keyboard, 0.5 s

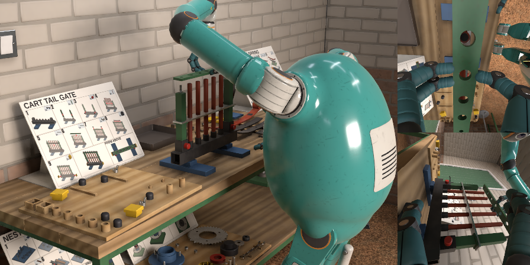R 231 562 1999, -75 -21 -62, 28 -96 -2, 126, tips 0 -75 146, 12 74 147, -12 74 147. L 23 357 1971, 0 100 0, 81 0 -58, 28, tips 0 25 130, 12 -20 130, -12 -20 130. Base. Camera 1523, 0 28 96, 100 1 0

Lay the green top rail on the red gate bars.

L> a1 f9 i1 x15
